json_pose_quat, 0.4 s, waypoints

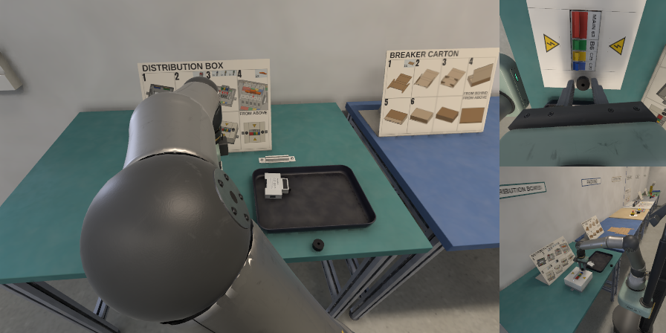R 450 208 98, -1 0 -100, 99 12 -1, 32. Base. Camera 14 144 547, 72 -5 -69, -7 -100 0
{"arm": {"position": [0.450, 0.208, 0.098], "rotation": [0.003, -0.663, -0.749, 0.001], "gripper": 0.032}, "base": [0.000, 0.000, 0.000]}

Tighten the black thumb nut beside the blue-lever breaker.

{"arm": {"position": [0.450, 0.208, 0.099], "rotation": [0.002, -0.495, -0.869, 0.002], "gripper": 0.015}}
